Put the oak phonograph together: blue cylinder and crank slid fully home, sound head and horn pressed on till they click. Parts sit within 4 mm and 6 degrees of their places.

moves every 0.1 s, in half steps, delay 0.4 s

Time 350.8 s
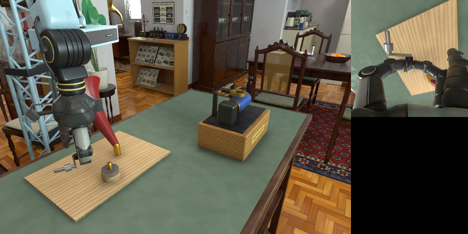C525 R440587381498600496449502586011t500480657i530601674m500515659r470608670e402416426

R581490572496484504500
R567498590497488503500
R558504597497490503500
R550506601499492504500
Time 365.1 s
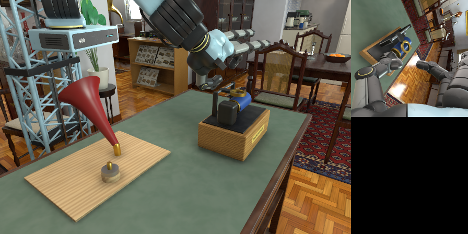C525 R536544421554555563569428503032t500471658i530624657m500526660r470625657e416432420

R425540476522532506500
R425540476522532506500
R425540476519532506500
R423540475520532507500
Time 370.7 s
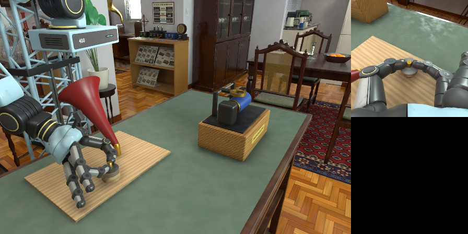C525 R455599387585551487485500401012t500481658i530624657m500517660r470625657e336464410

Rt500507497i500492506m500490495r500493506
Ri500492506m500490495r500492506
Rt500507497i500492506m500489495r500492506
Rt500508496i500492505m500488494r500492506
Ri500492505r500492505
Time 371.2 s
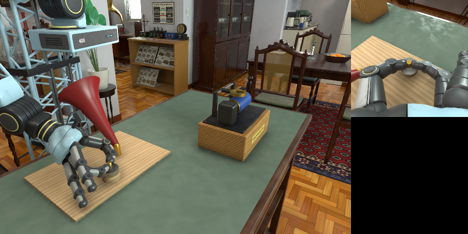C525 R455599387585551487485500401007t500483657i530619662m500513659r470620661e336464410

Rt500508496i500492505m500487493
Ri500492505m500486493r500497502
R497498500t500509496i500492504r500496502
R497486500m500485492r500495502
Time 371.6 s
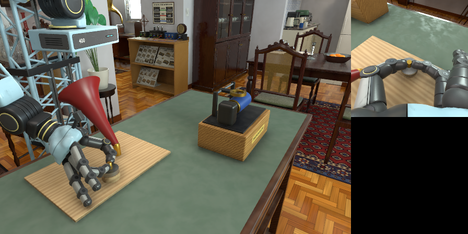C525 R455599387585551487485500401007t500483657i530610668m500513659r470611668e336464410

R499472499t500509495r500497501
R500456500t500509495i500496502m500484491r500496502
R504444504t500510494m500483490r500495503
R529436515501498501500t500511494i500497501m500481489
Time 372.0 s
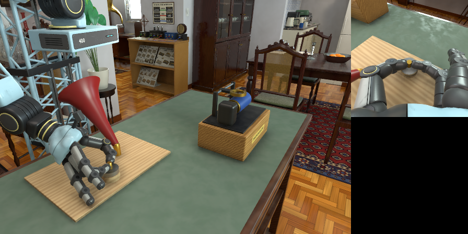C525 R455599387585551487485500401007t500483657i530601674m500513660r470606671e336464410

R557432529501496501500t500512493m500480488r500497501e545450500
R580436539503496503500e561456495
R586442545504496501500
R589444547504494501500r500498500
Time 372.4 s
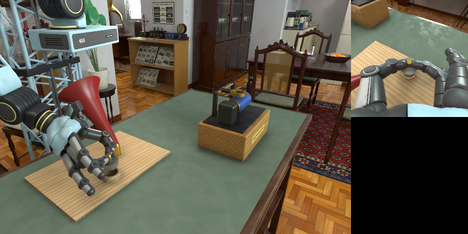C525 R455591387585551487485500401006t500484657i530596676m500513660r470600674e336456412

R592444547503494503500
R592446547503496503500e603454498
R592446547501496501500e605456503
R591450549503496500500e608458505
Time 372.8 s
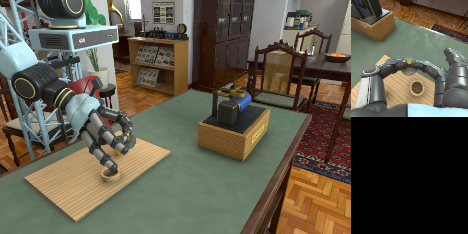C525 R470578395584553490487502401006t500484657i530594676m500513660r470596676e344445413

R592452550e614458511
R595456553500498500500e620460516
R594460554e622462523
R594462557497498500500e625466528
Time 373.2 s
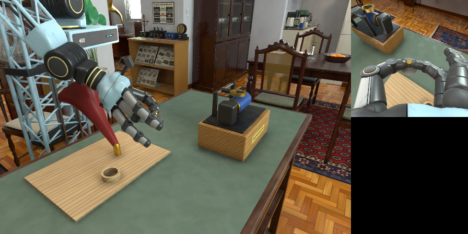C525 R489566404584555494491504401006t500484657i530594676m500513660r470594676e361434414

R594466557
R595468558497498497500
R595474558e627482538
R594478560494500497500e626486543
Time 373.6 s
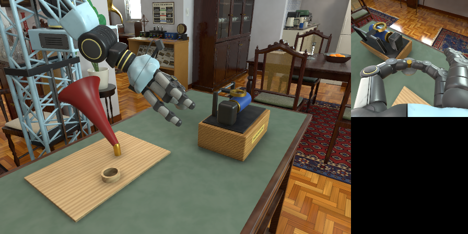C525 R508557415583555496492505400006t500484657i530594676m500513660r470594676e381424418

R594480563494500497500e623490548
R593482564494502497500e619494553
R588484557494502497500
R565504545e602510545
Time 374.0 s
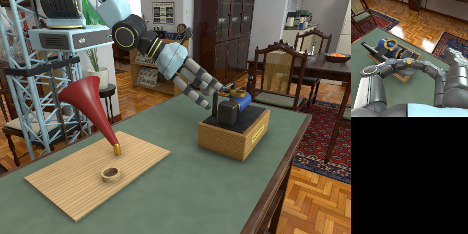C525 R526552425584554497494503400006t500484657i530594676m500513660r470594676e402417426

R540522528497500497500e588520533
R515526511e562524515
R501518501e537522501
R496508499e522520496
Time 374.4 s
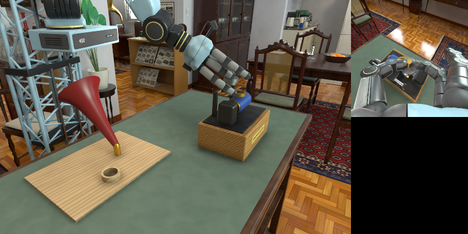C525 R548548439585553494494500400006t500484657i530594676m500513660r470594676e423413437

Re517516496
hold
hold
hold
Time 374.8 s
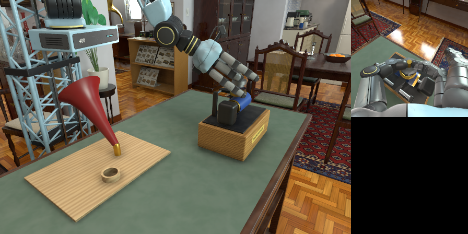C525 R554552443585552494494498400006t500484657i530594676m500513660r470594676e433415441

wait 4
R497504500
R497508500499500501500
R499510499e532514510
R500510500e535512515
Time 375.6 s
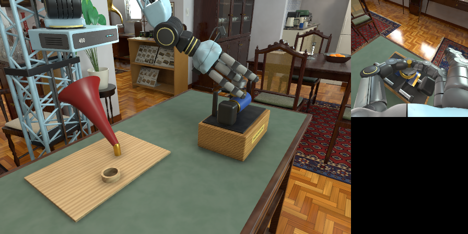C525 R554552443585552494494498400006t500484657i530594676m500513660r470594676e433415441

R499512501501502501500e532514510
R499512501e526518501
R499512499e522522496
R499512499
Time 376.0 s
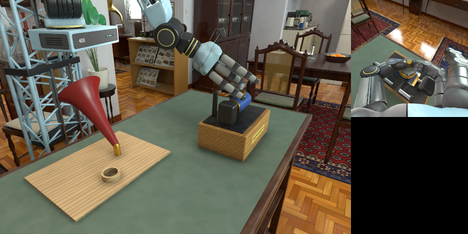C525 R554553442585553494494498400006t500484657i530594676m500513660r470594676e435415442

R497510500
R497510500
R497512500
R496512499
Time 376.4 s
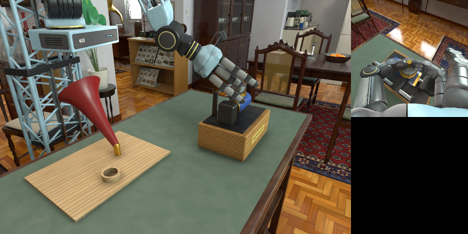C525 R554556443584553493493499400006t500484657i530594676m500513660r470594676e438416444

R496510499
R496508499
R497510500
R499512499
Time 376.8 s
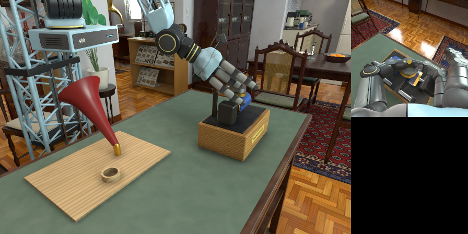C525 R554558443584553493493498400006t500484657i530594676m500513660r470594676e439417443

R499512499
R499500499
hold
hold
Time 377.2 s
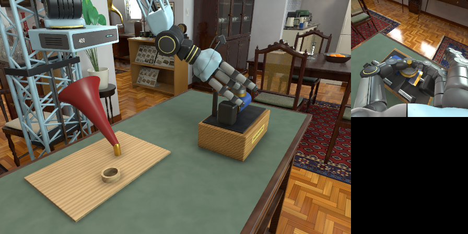C525 R554559443585553493493498400006t500484657i530594676m500513660r470594676e440418443

hold
hold
hold
R499500499
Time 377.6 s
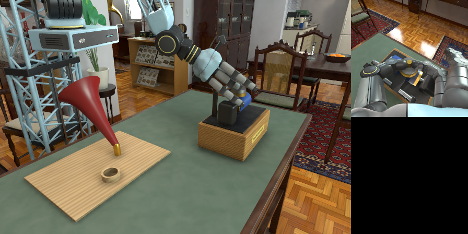C525 R554559443584553493493499400006t500484657i530594676m500513660r470594676e440418443

R499498499
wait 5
R497500500t500506497m500489495
R497504500t500499500m500499500
Rm500501500
Rt500499500
Rt500499500m500501500
R496500499t500499500i500502499m500501500r500502499
R486492501t500495500i500506497m500506500r500506498
R475484501t500490500i500517491m500510499r500517491
R465472503t500488501i500520489m500511500r500520489
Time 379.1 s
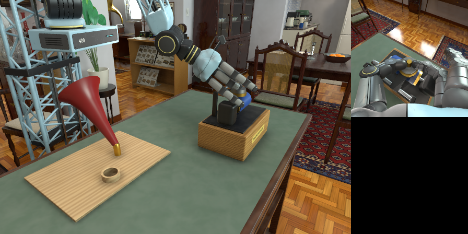C525 R554559443584553493493498400010t500482657i530594676m500515660r470594676e440418443

R460466502t500493500i500516490r500519488e477480501
R460456502i500514490r500514490e469474505
R460452502i500510492m500501500r500510492
R468458503500498500500i500508493
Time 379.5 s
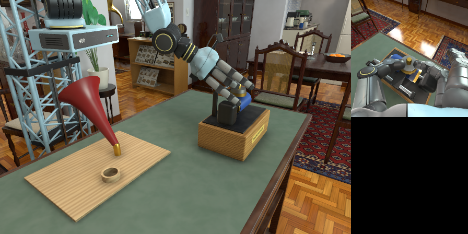C525 R551557443584553493493498400022t500476657i530604671m500521660r470604671e438416444

R476470503t500500501
R487486499
Ri500502499r500501499
hold
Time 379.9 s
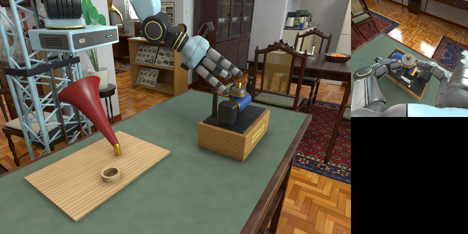C525 R543548444584553493493498400032t500471657i530621660m500527660r470622659e430408446

hold
hold
hold
Rt500498503i500498502m500503503r500499501
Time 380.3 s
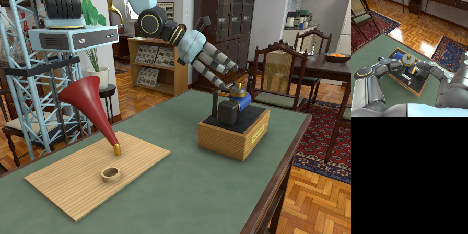C525 R541545444584553493493498400032t500471658i530625656m500527660r470624658e427404448

Rt500486512i500490507m500516512r500491507
Rt500463520i500483513m500539520r500479515
Rt500448517i500473517m500549516r500473518
Rt500450507i500474514m500543507r500474515
Rt500467499
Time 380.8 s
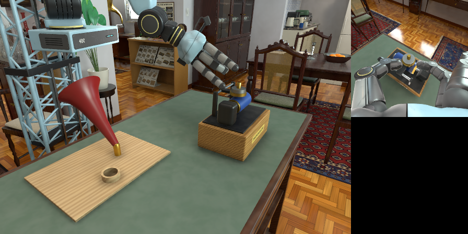C525 R541545444584553494493498400035t500470659i530624658m500528662r470624657e427404448

Rt500483497i500491504m500514498
Rt500493498m500508498r500497501
Rt500498499
R487502491499496499500t500503499i500495500m500497499r500496500
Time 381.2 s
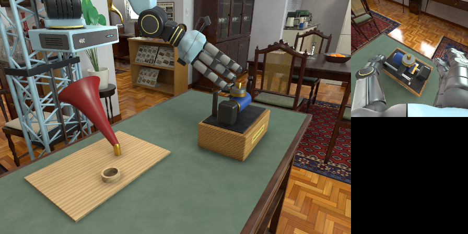C525 R541545444584553494493498400138t500418679i530596676m500580680r470596676e427404448

R470506476497490497500t500506499i500492500m500492500r500493500
R451510459494484497500t500509500i500490500m500489500r500490500e455536436
R439514445491476495500t500510500i500490500m500490500r500490500e433546419
R431514439491472495500t500510500i500490500m500490500r500490500e420552415
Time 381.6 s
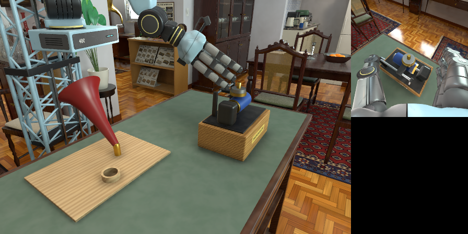C525 R541545444584553494494498400152t500408676i530591678m500589678r470590678e427404448

R430516440493472493500t500508500i500489500m500490500r500490500e419556422
R432514442493474493500t500507500i500489500m500489500r500490500
R433514443493474493500t500506500i500489500m500489500r500490500e459540458
R430514437490472493500t500507500i500490500m500491500r500490500e492524479
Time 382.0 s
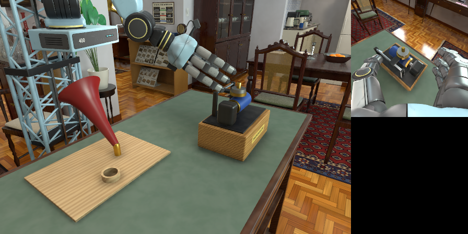C525 R532547436586551502506493400135t500418676i530578678m500577678r470578679e417408439

R426516436490470493500t500508500i500496500m500496500r500492500e502526480
R421518432490466493500t500508500i500496500m500497500r500497500
R414520428490466493500t500509500r500497500
R411524431490464493500t500502500i500496500m500496500
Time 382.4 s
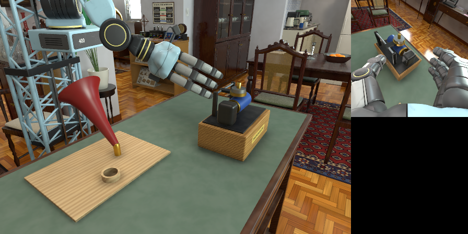C525 R519549424587548515524486404114t500427677i530565678m500564678r470566679e401414428

R412526440488464492500t500498499i500499500m500499500r500500499
R412528448488464492500t500500499r500499500
R412530454488464489500i500499500r500500499
R413534462488464489500t500511500i500496500m500496500r500495500
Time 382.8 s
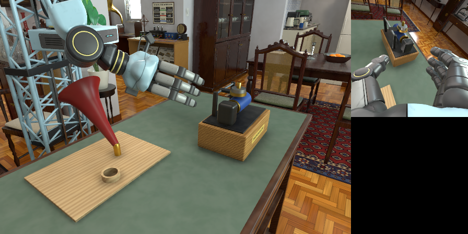C525 R502552411584545530544477413102t500435677i530560678m500560678r470561679e396418424

R414538474488466489500t500503500i500501500m500501500r500499500
R414540482488466489500t500502500i500501500
R413542489487466488500r500502500
R413546498487466488500
